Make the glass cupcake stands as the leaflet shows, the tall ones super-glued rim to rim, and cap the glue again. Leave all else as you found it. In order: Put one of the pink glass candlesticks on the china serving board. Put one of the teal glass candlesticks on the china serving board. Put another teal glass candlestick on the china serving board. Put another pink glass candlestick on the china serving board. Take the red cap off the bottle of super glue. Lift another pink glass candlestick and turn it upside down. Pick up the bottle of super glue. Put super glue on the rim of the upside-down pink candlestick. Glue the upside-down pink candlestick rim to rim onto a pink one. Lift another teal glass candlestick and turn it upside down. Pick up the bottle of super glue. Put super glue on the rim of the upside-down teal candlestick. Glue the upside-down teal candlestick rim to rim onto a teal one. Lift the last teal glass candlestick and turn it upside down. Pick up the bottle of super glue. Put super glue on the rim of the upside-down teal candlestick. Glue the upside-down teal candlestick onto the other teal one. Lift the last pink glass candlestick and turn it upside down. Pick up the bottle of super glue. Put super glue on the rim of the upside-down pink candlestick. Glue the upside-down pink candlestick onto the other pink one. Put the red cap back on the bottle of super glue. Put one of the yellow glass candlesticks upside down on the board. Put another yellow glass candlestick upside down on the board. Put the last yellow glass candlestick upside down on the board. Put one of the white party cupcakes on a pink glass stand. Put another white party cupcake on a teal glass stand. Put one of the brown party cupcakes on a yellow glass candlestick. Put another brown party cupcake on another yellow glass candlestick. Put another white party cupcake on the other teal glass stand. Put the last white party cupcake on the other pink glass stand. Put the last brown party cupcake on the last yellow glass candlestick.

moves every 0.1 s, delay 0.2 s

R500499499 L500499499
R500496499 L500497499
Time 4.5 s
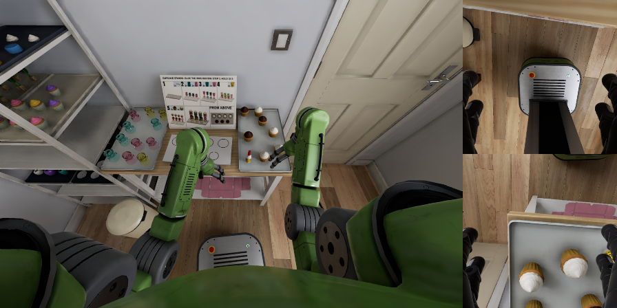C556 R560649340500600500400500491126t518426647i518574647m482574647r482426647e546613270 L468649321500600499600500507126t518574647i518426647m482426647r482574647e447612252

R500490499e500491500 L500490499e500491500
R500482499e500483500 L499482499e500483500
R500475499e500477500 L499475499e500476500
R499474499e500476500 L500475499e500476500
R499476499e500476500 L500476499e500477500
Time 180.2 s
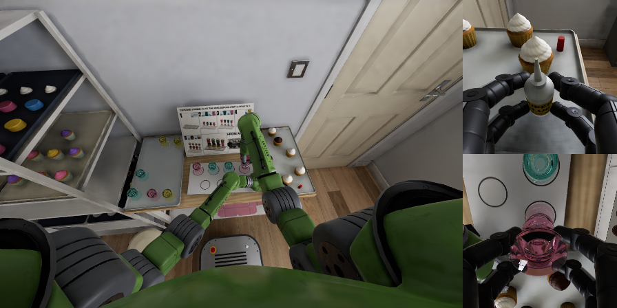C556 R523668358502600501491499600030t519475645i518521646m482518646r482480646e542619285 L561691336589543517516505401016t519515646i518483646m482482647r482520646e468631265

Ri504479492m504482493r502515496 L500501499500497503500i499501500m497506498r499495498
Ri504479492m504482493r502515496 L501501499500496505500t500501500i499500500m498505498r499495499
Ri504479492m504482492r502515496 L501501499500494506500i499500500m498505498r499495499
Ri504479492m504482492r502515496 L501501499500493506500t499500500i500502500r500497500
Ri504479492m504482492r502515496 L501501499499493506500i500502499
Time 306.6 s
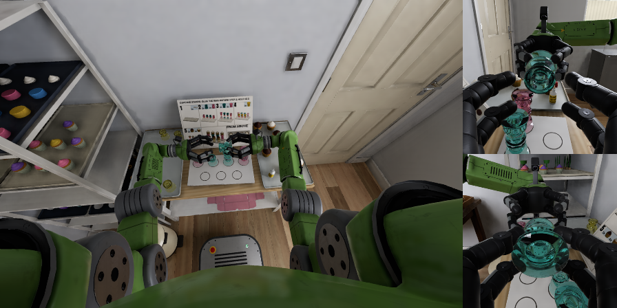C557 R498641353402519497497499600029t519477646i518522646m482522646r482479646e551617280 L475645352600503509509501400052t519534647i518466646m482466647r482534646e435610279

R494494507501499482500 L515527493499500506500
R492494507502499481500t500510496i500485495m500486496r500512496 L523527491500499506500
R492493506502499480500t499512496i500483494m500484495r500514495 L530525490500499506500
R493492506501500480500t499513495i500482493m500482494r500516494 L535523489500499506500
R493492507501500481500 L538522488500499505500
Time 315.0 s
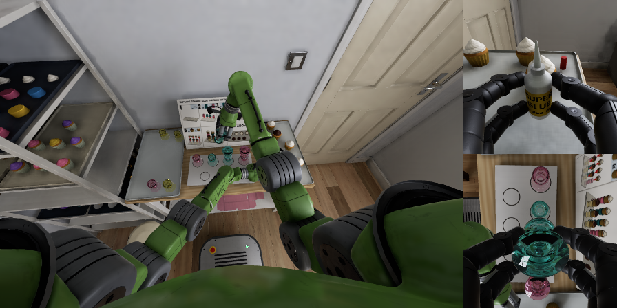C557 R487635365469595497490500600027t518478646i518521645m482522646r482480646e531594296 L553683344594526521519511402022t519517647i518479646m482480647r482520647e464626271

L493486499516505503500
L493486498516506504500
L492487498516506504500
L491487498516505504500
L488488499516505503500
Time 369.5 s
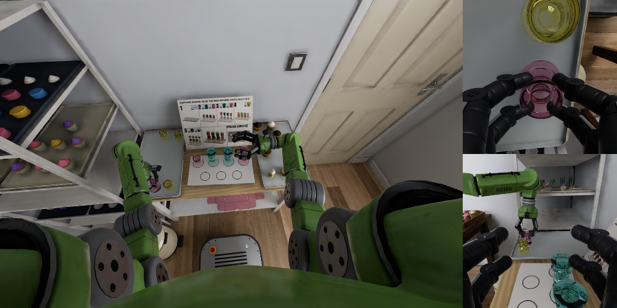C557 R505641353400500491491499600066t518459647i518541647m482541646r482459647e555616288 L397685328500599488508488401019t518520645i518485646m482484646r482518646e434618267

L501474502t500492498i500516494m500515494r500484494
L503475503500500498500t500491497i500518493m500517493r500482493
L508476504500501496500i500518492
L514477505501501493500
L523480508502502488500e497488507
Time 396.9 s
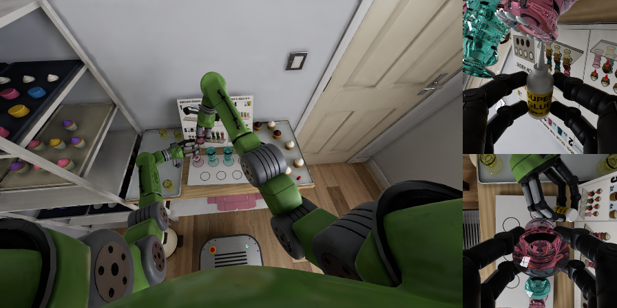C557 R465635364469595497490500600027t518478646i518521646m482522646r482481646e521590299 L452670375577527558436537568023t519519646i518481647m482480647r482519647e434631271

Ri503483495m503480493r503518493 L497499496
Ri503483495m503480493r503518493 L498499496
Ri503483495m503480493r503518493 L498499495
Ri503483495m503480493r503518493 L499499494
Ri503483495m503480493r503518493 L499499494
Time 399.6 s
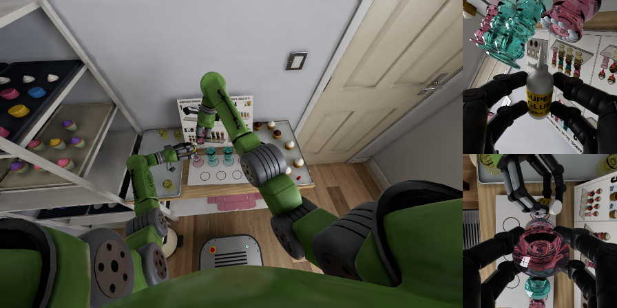C557 R465635364469595497490500600027t518478646i518521646m482522646r482481646e520590299 L449664364582528550443548567023t519519646i518481647m482480647r482519647e433631267

Ri503483495m503480493r503518493 L505494477484509493500
Ri503483495m503480493r503518493 L509495479484508493500
Ri503483494m503480493r503518493 L518496481483507493500
Ri503483494m503480493r503518493 L528498483482505494500
Ri503483494m503480493r503518493 L537498487482503496500
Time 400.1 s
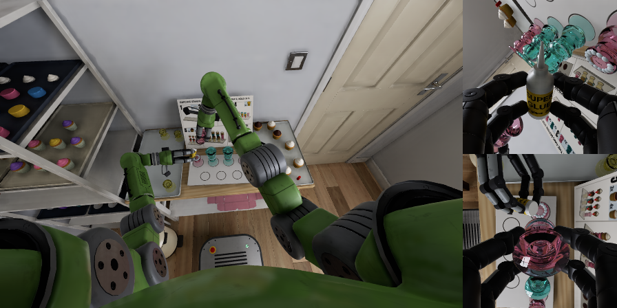C557 R465635364469595497490500600027t518478646i518521646m482522646r482481646e521590299 L452662352591528530459572557023t519519646i518481647m482480647r482519647e432628269

Ri503483495m503480493r503518493 L543500489482501496500
Ri503483495m503480493r503518493 L545501489481500496500
Ri503483495m503480493r503518493 L544502489481500497500
Ri503483494m503480493r503518493 L544503490482500497500
Ri503483494m503480493r503518493 L545503491482500497500
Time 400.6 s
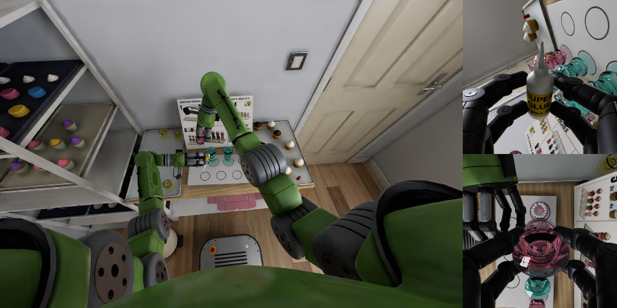C557 R465635364469595497490500600027t518478646i518521646m482522646r482481646e520590299 L472661346594529517467590530023t519519646i518481647m482480647r482519647e440628264

Ri503483494m503480493r503518493 L544502492481499496500
R501499499i503483495m503480493r503518493 L544502492481499496500
R500500499i503483495m503480493r503518493 L542503492482498497500
R498502499500500498500i503483495m503480493r503518493 L539504493482496497500
R495504498501500496500i503483494m503480493r503518493 L536504496482494497500
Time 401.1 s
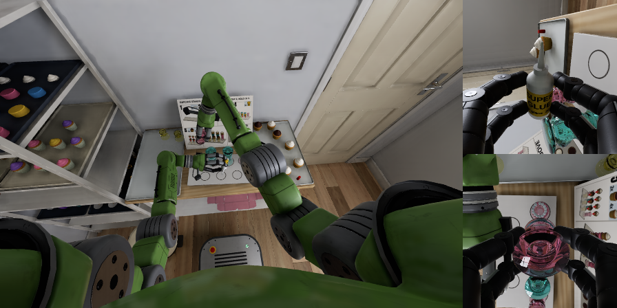C557 R465635364469595497490500600027t518478646i518521646m482522646r482481646e520590299 L496663342596528508472596497023t519519646i518481647m482480647r482519647e446629262

R492506497501500495500i503483494m503480493r503518493 L533504499483494497500
R489508497501500494500i503483494m503480493r503518493 L532504500483493497500
R488510497501500493500i503483495m503480493r503518493 L532505501483492498500t500497499i500508497r500494498
R487511497502500493500i503483495m503480493r503518493 L532506501483492498500
R488511497502500493500i503483495m503480493r503518493 L533506501483492497500
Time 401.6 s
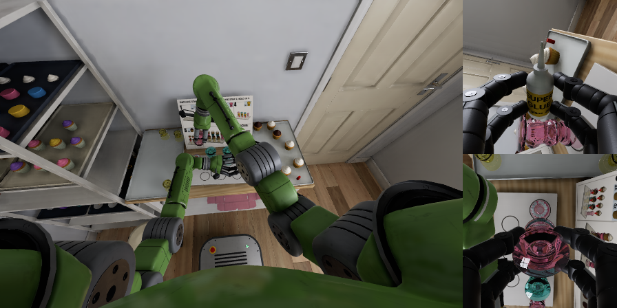C557 R461639364477597498490500599027t518478646i518521646m482522646r482481646e515589301 L514666341596526509479591463023t519519646i518481647m482480647r482519647e450629261

R488511497502501493500i503483494m503480493r503518493 L533506501483492497500
R488511497502500492500i503483494m503480493r503518493e482504504 L533506501483492498500e509492506
R488511497502500492500i503483494m503480493r503518493 L533506501482492498500
R488511496501500493500i503483495m503480493r503518493 L533505501482492498500
R489512496501500494500i503483495m503480493r503518493 L532506501483492498500
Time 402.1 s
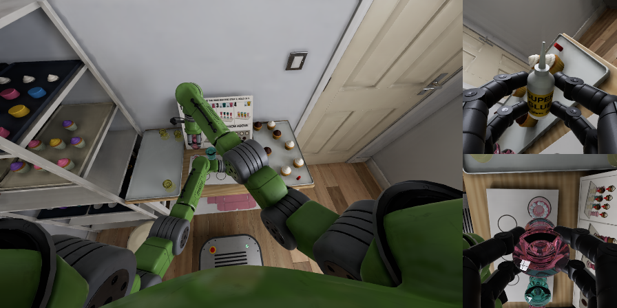C557 R455646363492600500490499599027t518478646i518521646m482522646r482481646e506589302 L531669342596525514489575434022t519520646i518482646m482480646r482519647e455627263

R490510497502500495500i503483495m503480493r503518493 L531506502483492497500i500506498
R493510498501500496500i503483494m503480493r503518493 L528507501483492497500
R497511498501500498500i503483494m503480493r503518493 L523509501483492497500
R500512499501500499500i503483494m503480493r503518493 L517513500482493497500
R501512498i503483495m503480493r503518493 L513514500482493496500
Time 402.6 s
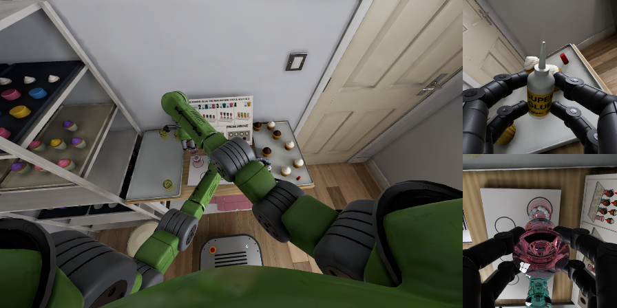C557 R450654362502600501490499600027t518478646i518521646m482522646r482481646e499588303 L547674343595526518503550413022t519520646i518482646m482481646r482519647e461627266

R501511499i503483495m503480493r503518493 L511515500483493496500
R501511498i503483495m503480493r503518493 L509516500483494497500
R501510498i503483494m503480493r503518493 L508515499484494497500
R501511498i503483494m503480493r503518493 L507515499485494497500
R501511499i503483494m503480493r503518493 L505514499488496497500
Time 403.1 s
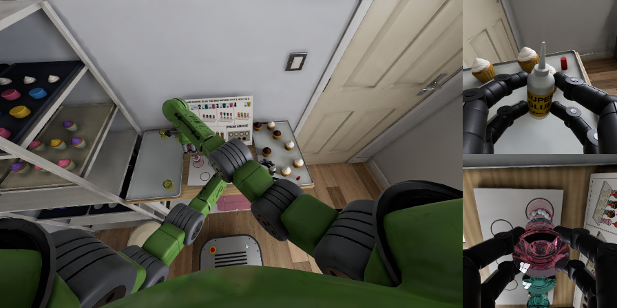C557 R450660362502600502490498599027t518478646i518521646m482522646r482481646e499591303 L553682344594526521516519403022t519520646i518482646m482481646r482519647e465628270

R501510499i503483495m503480493r503518493 L504512500491497498500
R501508499i503483495m503480493r503518493 L502511499
R501507499i503483495m503480493r503518493 L501509499498499500500
R500504499i503483494m503480493r503518493 L500506499
R500502498i503483494m503480493r503518493 L500503499
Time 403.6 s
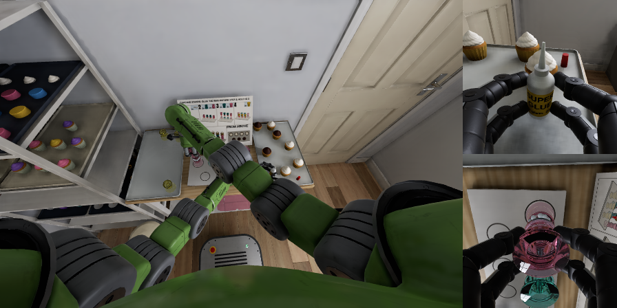C557 R450666362502600502490498599027t518478646i518521646m482522646r482481646e499593303 L555690344594526522522502403022t519520646i518482646m482481646r482519647e467628274

R501500498i503483494m503480493r503518493
Ri503483495m503480493r503518493
Ri503483495m503480493r503518493
Ri503483495m503480493r503518493
Ri503483494m503480493r503518493
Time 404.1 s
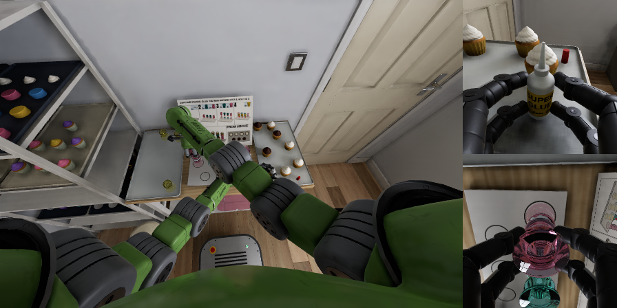C557 R450668362502600502490498599027t518478646i518521646m482522646r482481646e499593303 L555691344594526522523501403022t519520646i518482646m482481646r482519647e467628274

Ri503483494m503480493r503518493 L500500499
Ri503483494m503480493r503518493 L500501499
Ri503483495m503480493r503518493 L500501499
Ri503483495m503480493r503518493 L500501499
Ri503483495m503480493r503518493 L500502499
Ri503483494m503480493r503518493 L500502499
Ri503483494m503480493r503518493 L500502499
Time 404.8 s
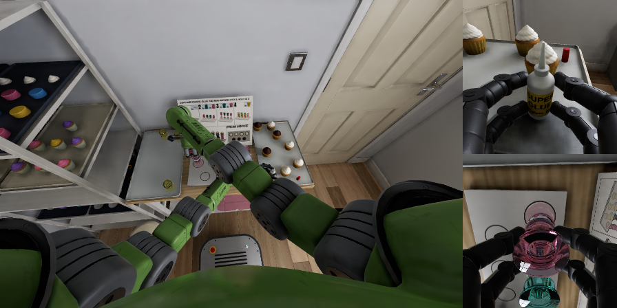C557 R450668362502600502490498599027t518478646i518521646m482522646r482481646e499593303 L555692344594526522523502403022t519520646i518482646m482481646r482519647e468629275

Ri503483494m503480493r503518493 L501501499
Ri503483495m503480493r503518493 L500502499
Ri503483495m503480493r503518493 L500503498
Ri503483495m503480493r503518493 L501499499
Ri503483494m503480493r503518493
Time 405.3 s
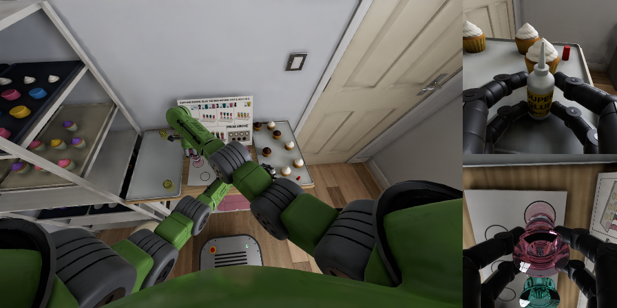C557 R450668362502600502490498599027t518478646i518521646m482522646r482481646e499593304 L555693345594526522523502403023t519520646i518481646m482481646r482519647e468629276

Ri503483494m503480493r503518493 L500499499
Ri503483494m503480493r503518493
Ri503483495m503480493r503518493
Ri503483495m503480493r503518493
Ri503483495m503480493r503518493
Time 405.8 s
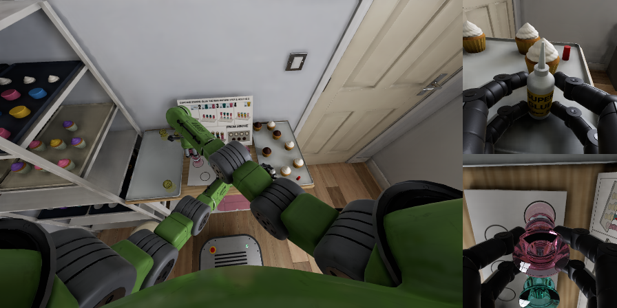C557 R450668362502600502490498599027t518478646i518521646m482522646r482481646e499593303 L555693344594526522523501403023t519520646i518481646m482481646r482519647e468629275

R501499499i503483494m503480493r503518493 L500499498
R501501499i503483494m503480493r503518493
R501502499i503483494m503480493r503518493
R501502499i503483495m503480493r503518493
R501502499i503483495m503480493r503518493
R501502499i503483495m503480493r503518493
